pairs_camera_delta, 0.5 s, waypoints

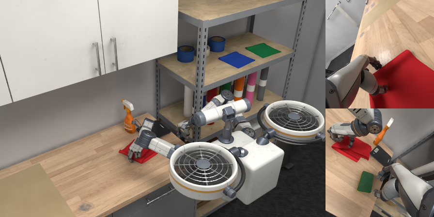R 120 171 2073, 0 83 56, -65 -43 63, 32, tips 15 23 124, 24 71 125, 6 71 126, -10 40 66, -22 39 59. L -161 290 2103, 1 83 56, 64 -44 63, 58, tips 14 -10 124, 23 -84 125, 7 -83 125, -10 -41 66, -22 -39 59. Camera 2326, 0 -83 -55

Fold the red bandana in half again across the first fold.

R: position x=+0 y=+0 z=+0 thumb thumb_x=+0 thumb_y=+0 thumb_z=+0 ring ring_x=+0 ring_y=+0 ring_z=+0 little little_x=+1 little_y=+0 little_z=+0 | L: position x=+0 y=+2 z=+1 rotation rx=-0.4 ry=-0.1 rz=+0.1 grip=-14 thumb thumb_x=+1 thumb_y=-6 thumb_z=+0 index index_x=+0 index_y=+9 index_z=+0 middle middle_x=+0 middle_y=+9 middle_z=+0 ring ring_x=+0 ring_y=+0 ring_z=+0 little little_x=+0 little_y=+0 little_z=-1
